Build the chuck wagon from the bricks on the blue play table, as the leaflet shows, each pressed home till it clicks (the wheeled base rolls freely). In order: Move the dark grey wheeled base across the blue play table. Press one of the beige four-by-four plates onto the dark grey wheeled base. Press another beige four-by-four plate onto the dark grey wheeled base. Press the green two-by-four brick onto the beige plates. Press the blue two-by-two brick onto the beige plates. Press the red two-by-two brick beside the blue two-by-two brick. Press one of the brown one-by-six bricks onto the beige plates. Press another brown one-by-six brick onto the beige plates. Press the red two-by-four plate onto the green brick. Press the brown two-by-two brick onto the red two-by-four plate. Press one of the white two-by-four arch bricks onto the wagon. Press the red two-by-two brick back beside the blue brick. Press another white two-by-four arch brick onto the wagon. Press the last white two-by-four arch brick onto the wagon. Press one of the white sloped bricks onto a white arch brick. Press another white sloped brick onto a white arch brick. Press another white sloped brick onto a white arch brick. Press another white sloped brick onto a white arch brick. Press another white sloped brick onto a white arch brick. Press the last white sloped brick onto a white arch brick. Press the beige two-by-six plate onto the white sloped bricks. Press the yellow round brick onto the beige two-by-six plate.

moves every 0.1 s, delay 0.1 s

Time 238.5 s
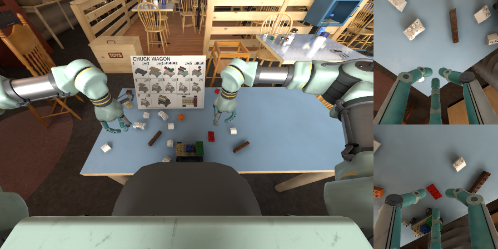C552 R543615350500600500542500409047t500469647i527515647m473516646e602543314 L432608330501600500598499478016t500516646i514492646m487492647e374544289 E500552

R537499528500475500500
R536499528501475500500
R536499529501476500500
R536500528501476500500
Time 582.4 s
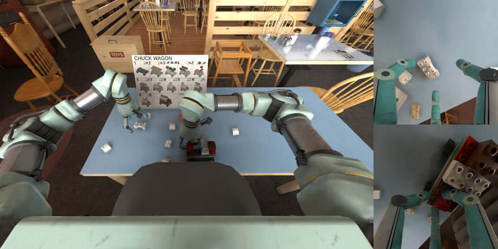C552 R505625320498600494500494400029t500479645i521510646m479511646e576569322 L435625353500600499483499401092t500554646i546473647m453473647e389577302 E500552

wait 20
R501500499
hold
hold
Ri497500499m503499499
Ri499500500m501500500
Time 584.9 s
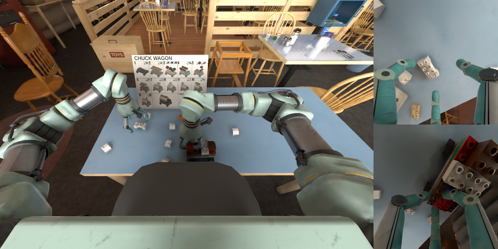C552 R505625320498600494500494400029t500479645i521510646m479511646e576569322 L435625353500600499483499401092t500554646i546473647m453473647e389577302 E500552

Rt500499500i501500500m499500500
Rt500498500i502501500m498501500
Rt500496500i503502500m497502500
Rt500495500i504503500m496503500
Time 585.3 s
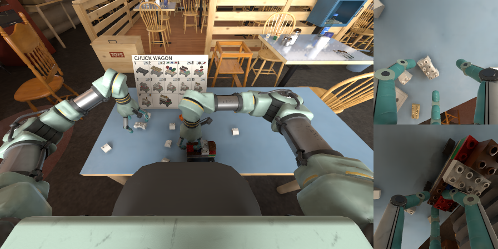C552 R505625320498600494500494400031t500478645i522510645m478511646e576569322 L435625353500600499483499401092t500554646i546473647m453473647e389577302 E500552

Rt500494501i506505501m496503500
Rt500495501i506506501m497503500
Rt500496501i506507502
Ri504507502
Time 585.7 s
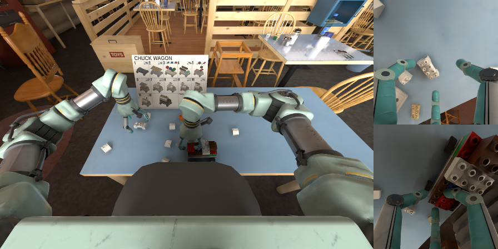C552 R505625320498600494500494400042t500471646i526512645m474514646e576569322 L435625353500600499483499401092t500554646i546473647m453473647e389577302 E500552

hold
hold
hold
R500499499
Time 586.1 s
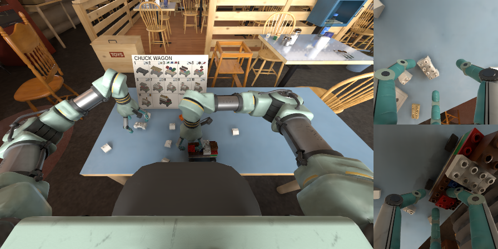C552 R505625320498600494500494400047t500469646i529516647m473515646e576569322 L435625353500600499483499401092t500554646i546473647m453473647e389577302 E500552

R500498499
Ri500503500
R501497499
R501496499i499502500
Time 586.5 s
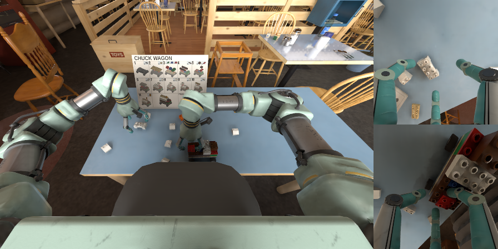C552 R505625320498600494500494400048t500469646i529517647m473515646e576569322 L435625353500600499483499401092t500554646i546473647m453473647e389577302 E500552

R501496499
R501495500i499499500
R501494500i499497500
R500492500
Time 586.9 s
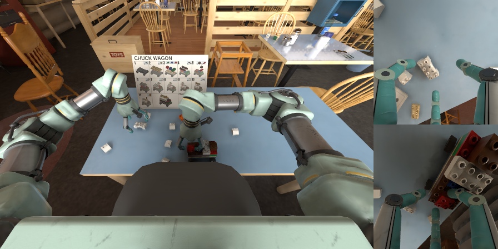C552 R505625320497600494500494400048t500469646i529519647m473515646e576568322 L435625353500600499483499401092t500554646i546473647m453473647e389577302 E500552

R500490499
R500488498
R501487498
R501487498
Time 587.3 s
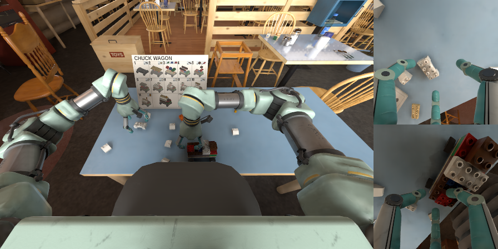C552 R504622320497600494500494400047t500469646i528516647m473515646e576567322 L435625353500600499483499401092t500554646i546473647m453473647e389577302 E500552

R501488499
R501491499
hold
hold
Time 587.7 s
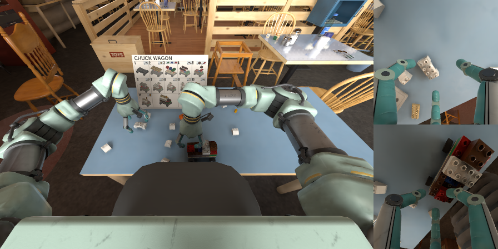C552 R505619320497600494500494400047t500469646i528516647m473515646e576564323 L435625353500600499483499401092t500554646i546473647m453473647e389577302 E500552

hold
hold
R501499496501499500500t500508500i492495500m507497500
R502499492502499499500t500511500i489493500m510495500
R503499490503499499500t500512500i489493499m510495500
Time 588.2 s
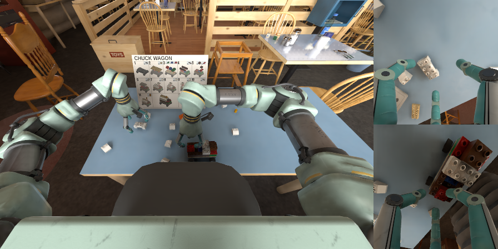C552 R505618320497600494500494400043t500471646i526515647m474515646e576564323 L435625353500600499483499401092t500554646i546473647m453473647e389577302 E500552

R504499489504499498500t500512500i489493499m510494500
R504499488504498498500t500502499i496498498m503498499
R504499488504498498500t500510495i486492493m513492493
Rt500503500i497498500m504498500
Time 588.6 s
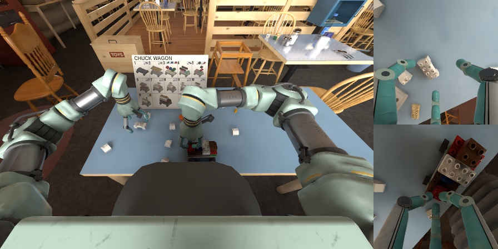C552 R505618317499600498502498400016t500485646i514508646m486508646e576563323 L435625353500600499483499401092t500554646i546473647m453473647e389577302 E500552

R502499495t500501502i500500502m501500502
Rt500498502m497502503
Rt500508497i490495495m510494495
Rt500501500i501500500m500499500
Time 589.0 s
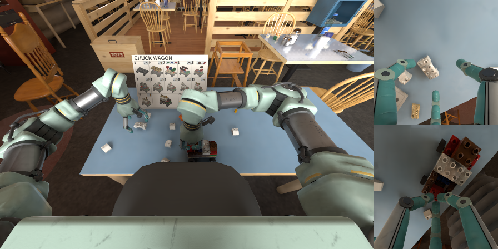C552 R506618315500600500503500400009t500487646i510506646m489507646e575563323 L435625353500600499483499401092t500554646i546473647m453473647e389577302 E500552

Rt500505498i494497497m506496497
R501500499t500497502i504502503m497502503
R501502499m497502502
R501505499i503502502
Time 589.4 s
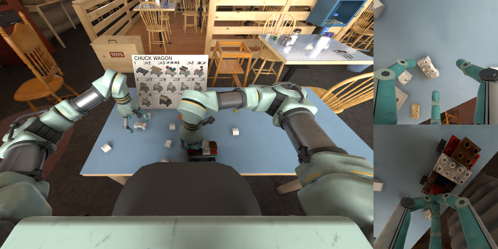C552 R506618315500600500503500400002t500491645i507504645m493504645e575563323 L435625353500600499483499401092t500554646i546473647m453473647e389577302 E500552

R501507499
R501508499
R501508499
R501509499
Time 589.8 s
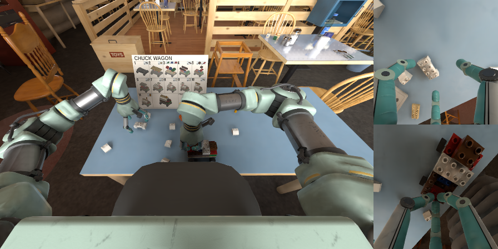C552 R506620315500600500503500400008t500488647i510506647m490506647e575564323 L435625353500600499483499401092t500554646i546473647m453473647e389577302 E500552

R501510499
hold
R501508499
R501509499i502502502
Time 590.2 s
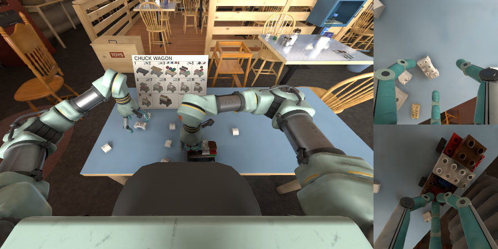C552 R506622315500600500503500400006t500488647i509505645m490505645e575565323 L435625353500600499483500401092t500554646i546473647m453473647e389577302 E500552

Rm498502502
R502510499t500501499
Ri503502503
Rm498503503
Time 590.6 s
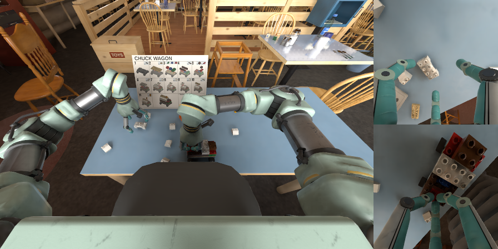C552 R506622316500600500503500400007t500487647i509505645m490505645e575565324 L435625354500600499483499401092t500554646i546473647m453473647e389577302 E500552

Ri503503503
hold
Ri504503504m497503504
hold
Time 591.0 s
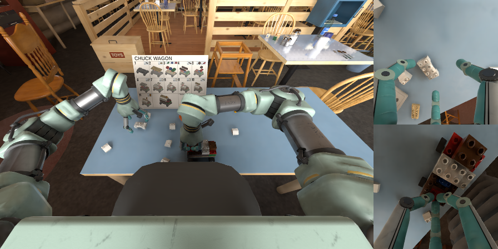C552 R506622316500600500503500400007t500487647i509505645m491505645e575565324 L435625354500600499483499401092t500554646i546473647m453473647e389578302 E500552

Ri504504504m497504504
Rm496504504
R502511499i505504504
hold
Rt500501500i505504504m495504504
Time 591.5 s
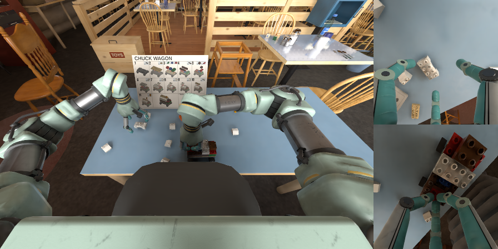C552 R506622316500600500503500400006t500488646i510505646m491505646e575565324 L435625354500600499483500401092t500554646i546473647m453473647e389578302 E500552

Rm494505504
R501500500500500500500i505505504
R501502499i506505504
R502503499m493505503
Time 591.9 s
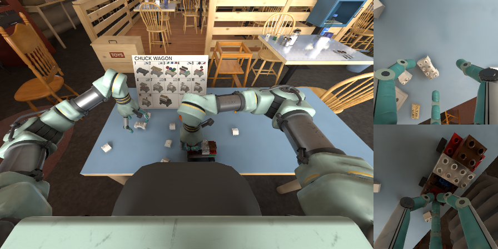C552 R506621316500600500503500400006t500488646i509506646m491506647e575565324 L435625354500600499483499401092t500554646i546473647m453473647e389578302 E500552

R502502497t500499500
R502499497i507503503
R502495497m493503502
R502492498i507503503m494502502
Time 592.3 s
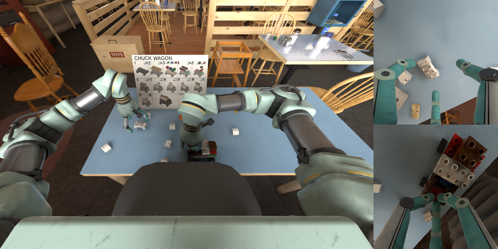C552 R506621316500600500503500400009t500488646i510506647m489508647e576565323 L435625353500600499483499401092t500554646i546473647m453473647e389577302 E500552

R501489498i505503502m500499500
R501489499i499499499m504497498
R501491499i496497497m505497498
Ri495497497
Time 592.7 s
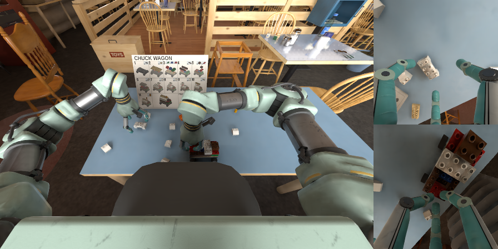C552 R506619315500600500503500400015t500488646i516509650m486508648e576563323 L435625353500600499483499401092t500554646i546473647m453473647e389577302 E500552

hold
hold
hold
R501493499
R501486498
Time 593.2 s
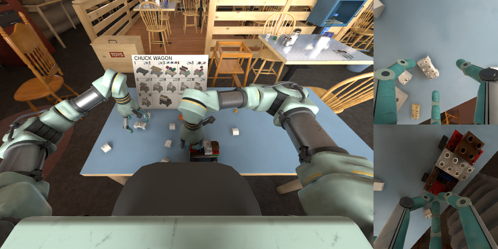C552 R506618315500600500503500400009t500488646i511506647m489507647e576562323 L435625353500600499483499401092t500554646i546473647m453473647e389577302 E500552

R501475498
R503468500
R510465503
R520467507500501500500
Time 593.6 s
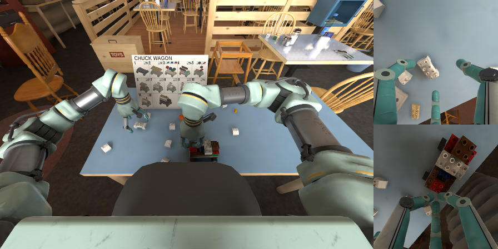C552 R506612315500600500503500400009t500488646i511506647m489507647e576558324 L435625353500600499483499401092t500554646i546473647m453473647e389577302 E500552

R531475512500507500500
R539484516500514500500
R544491518500519500500
R546496518500523500500
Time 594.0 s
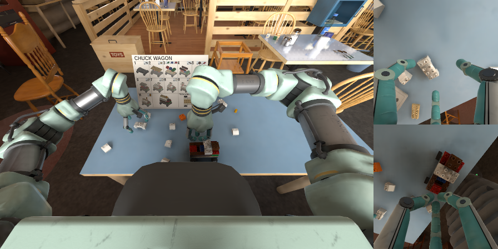C552 R514604318500600500497500400009t500488646i511506647m489506647e584552322 L435625353500600499483499401092t500554646i546473647m453473647e389577302 E500552

R546498517500524499500
R547499517500525499500
R547499517500525499500
R548499518500525500500
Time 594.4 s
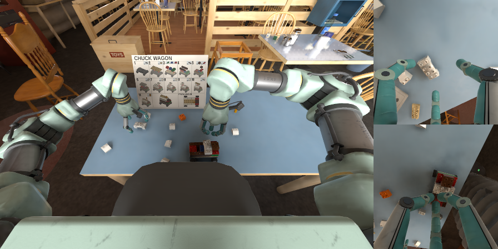C552 R528603324500600500472500404009t500488646i511506647m489506647e597552316 L435625353500600499483499401092t500554646i546473647m453473647e389577302 E500552

R547499519500525500500
R546499519500525500500
R544499518500525500500
R544499518500525500500
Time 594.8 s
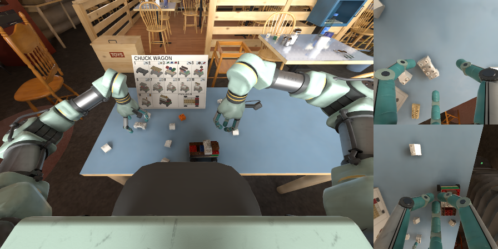C552 R542603330500600499447500415009t500488646i511506647m489506647e609553309 L435625353500600499483499401092t500554646i546473647m453473647e389577302 E500552

R544499517500525499500
R544499518500525499500
R544499517500525499500
R544499518501524500500
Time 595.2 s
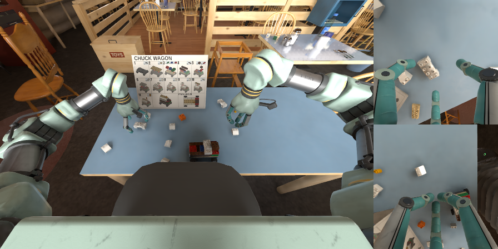C552 R556603336500600499426499432009t500488646i511506647m489506647e617553302 L435625353500600499483499401092t500554646i546473647m453473647e388577302 E500552

R543499517501522500500
R540499515501518500500
R533499512500512500500
R525498510
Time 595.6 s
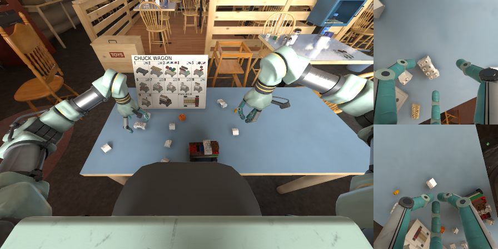C552 R569603342500600499412500452009t500488646i511506647m489506647e623553296 L435625353500600499483499401092t500554646i546473647m453473647e388577302 E500552

R515498506500503499500
hold
hold
hold
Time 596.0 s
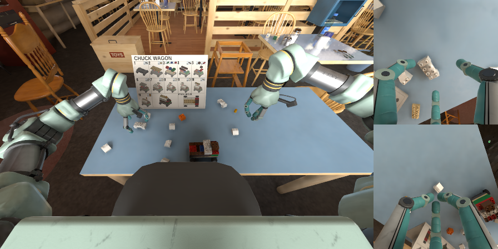C552 R576603344500600499409500458009t500488646i511506647m489506647e624552294 L435625353500600499483499401092t500554646i546473647m453473647e388577302 E500552

R500499499
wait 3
R499499499
R498499499
hold
hold
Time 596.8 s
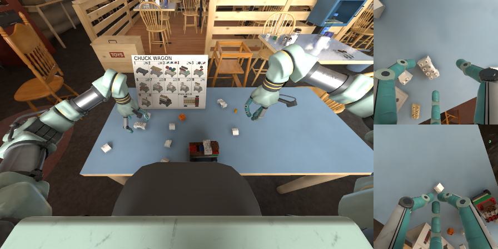C552 R576603344501600499409500458009t500488646i511506647m489506647e624552294 L435625353500600499483499401092t500554646i546473647m453473647e388577302 E500552

hold
hold
L500506499
L500513499
L500518499e506516497
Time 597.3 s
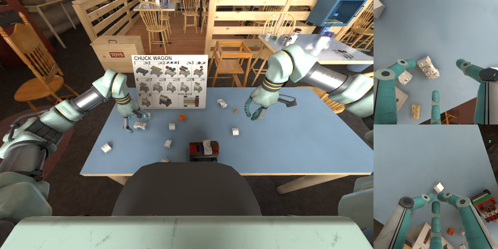C552 R575603344501600499409500458009t500488646i511506647m489506647e624552294 L435625353500600499483499401092t500554646i546473647m453473647e388578302 E500552

L500519499
L500520499
L500519499
L500514498
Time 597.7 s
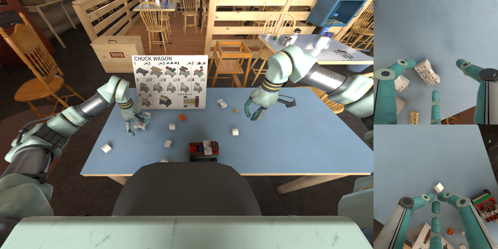C552 R575603344500600499409500458009t500488646i511506647m489506647e624553294 L435632353500600499483499401092t500554646i546473647m453473647e390583300 E500552

hold
L500502499
hold
hold
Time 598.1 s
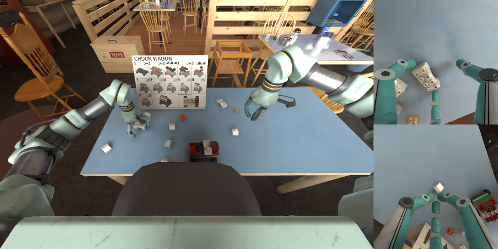C552 R575603344501600499409500458009t500488646i511506647m489506647e624553294 L435635353500600499483499401092t500554646i546473647m453473647e390585300 E500552

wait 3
L501498499
hold
hold
Lt500491500i493504500m507504500
Lt500488500i490506500m510506500
Lt500488500i490506500m510506500
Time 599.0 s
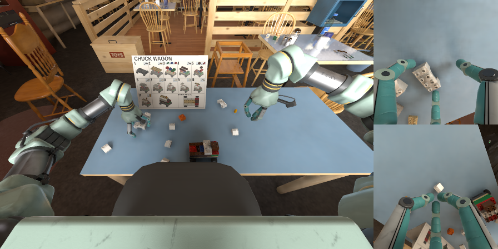C552 R575603344501600499409500458009t500488646i511506647m489506647e624553294 L435635353500600499483499401089t500552646i545474647m454473647e390585300 E500552

hold
Lt500495499i492505498m508505498
Lt500487496i480511494m520511494
Lt500479493i469516488m531516488
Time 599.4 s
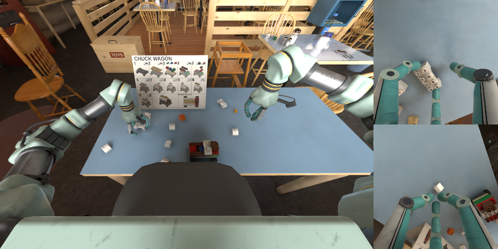C552 R575603344501600499409500458009t500488646i511506647m489506647e624553294 L436635353500600499483499401068t500540646i538479647m462479647e390585300 E500552

Lt500481494i468515488m532515488
Lt500493498i473508491m527508491
Lt500516506i496492502m505492502
Li495490502m506490502
